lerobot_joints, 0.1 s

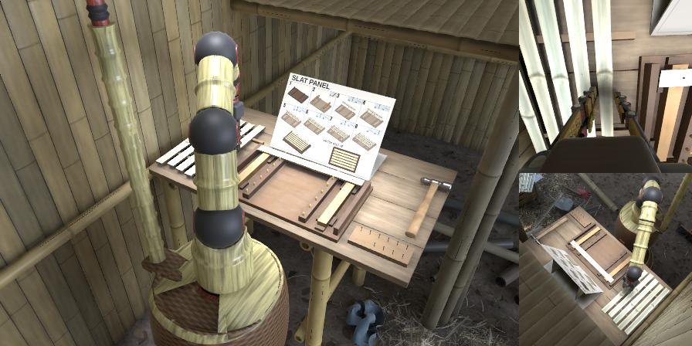R joints -34 17 35 75 0 54 34, 548 345 832, -2 -1 -100, -1 -100 1, 37. Torso joints 75. Base. Camera -522 -485 1713, 66 44 -61, 54 -84 -2
{"j1.pos": -33.6, "j2.pos": 16.6, "j3.pos": 34.8, "j4.pos": 75.2, "j5.pos": 0.1, "j6.pos": 54.1, "j7.pos": 34.0, "grip.pos": 28, "t1.pos": 74.7, "forward.pos": 0.0, "left.pos": 0.0, "turn_left.pos": 0.0}

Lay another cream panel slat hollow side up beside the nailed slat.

{"j1.pos": -33.5, "j2.pos": 17.0, "j3.pos": 34.9, "j4.pos": 75.0, "j5.pos": -0.2, "j6.pos": 53.4, "j7.pos": 34.0, "grip.pos": 28, "t1.pos": 74.7, "forward.pos": -0.1, "left.pos": 0.0, "turn_left.pos": 0.0}
